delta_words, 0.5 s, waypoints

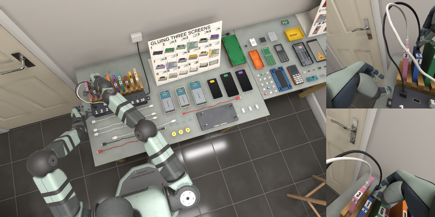R -352 1079 424, -39 91 -9, -30 -4 95, 0, tips 14 31 104, 13 48 105, 6 38 53, -8 36 47. L -402 1148 310, 30 79 54, 88 0 -48, 14, tips 13 -21 105, 13 -58 105, 5 -37 62, -8 -34 55. Base. Camera 1253, 2 96 26, 100 -2 0

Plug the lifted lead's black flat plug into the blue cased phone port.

R down 9 near 1 tipaway 0t505533480i508466478m500500500r500499501 L left 1 close 1t500500500i500500500m500501500r500500500 B500500500
